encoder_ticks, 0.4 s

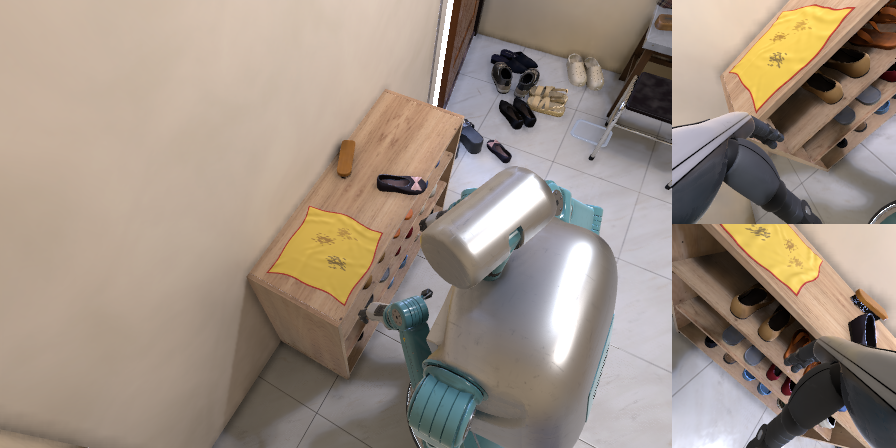R joints -19 33 6 144 21 -79 23, 323 -299 609, -23 0 -97, 97 0 -23, 96, tips 15 -12 123, 21 106 124, 4 106 125. L joints 10 1 -50 130 -26 -104 38, 342 31 623, -20 0 -98, -98 0 20, 96, tips 15 12 123, 21 -106 124, 4 -106 125. Torso joints 113. Camera 169 425 1853, 32 -42 -85, -86 -51 -7
1832,2429,2120,3681,2288,1146,2312,96,15,-12,123,21,106,124,4,106,125,2160,2060,1484,3531,1753,864,2475,96,15,12,123,21,-106,124,4,-106,125,113

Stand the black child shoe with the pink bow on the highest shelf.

1817,2457,2146,3654,2336,1201,2268,93,15,-7,124,21,101,125,4,101,125,2150,2075,1510,3532,1777,881,2477,96,15,12,123,21,-106,124,4,-106,125,113
